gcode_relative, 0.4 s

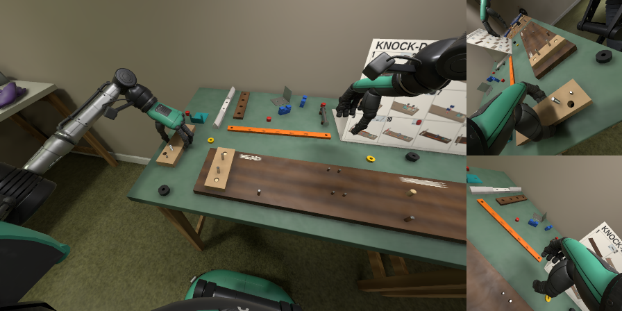R 533 -191 151, 0 -1 -100, 97 25 0, 52, tips 15 13 124, 21 80 125, 4 80 125, -12 81 122, -28 83 110. L 498 302 21, 0 0 -100, 1 100 0, 53, tips 15 -13 124, 23 -81 125, 6 -81 125, -10 -41 57, -21 -41 52. Base. Head 12 42. Camera 142 18 426, 63 15 -76, 21 -98 -3

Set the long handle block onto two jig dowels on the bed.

T1 G91 G1 X0.0 Y0.0 Z0.0 A0.0 B0.0 C0.0 S52.3
T2 G91 G1 X0.3 Y-3.7 Z31.5 A0.0 B0.0 C0.0 S38.0
T2 M100 (index) 0.6 -1.3 0.1
T2 M100 (ring) -0.9 -0.7 -0.3
T2 M100 (little) -0.4 -1.1 -1.1
